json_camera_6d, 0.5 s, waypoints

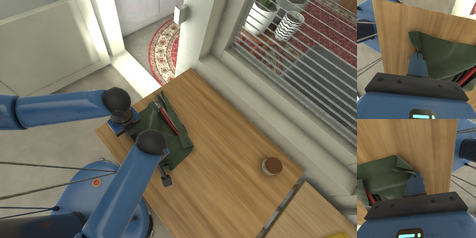R -89 158 646, -10 43 90, -76 56 -35, 2. L -189 50 688, -10 43 90, 76 -55 35, 2. Base. Camera 679, 9 -43 -90
{"right": {"position": [-0.089, 0.158, 0.646], "rotation": [0.647, 0.712, -0.271, -0.756, 0.555, -0.347], "gripper": 0.002}, "left": {"position": [-0.189, 0.050, 0.688], "rotation": [-0.648, -0.712, 0.271, 0.755, -0.553, 0.351], "gripper": 0.002}, "base": [0.000, 0.000, 0.000]}

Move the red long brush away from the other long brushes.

{"right": {"position": [-0.089, 0.157, 0.647], "rotation": [0.647, 0.713, -0.270, -0.756, 0.555, -0.346], "gripper": 0.022}, "left": {"position": [-0.191, 0.049, 0.688], "rotation": [-0.648, -0.711, 0.273, 0.755, -0.554, 0.351], "gripper": 0.022}, "base": [0.000, 0.000, 0.000]}
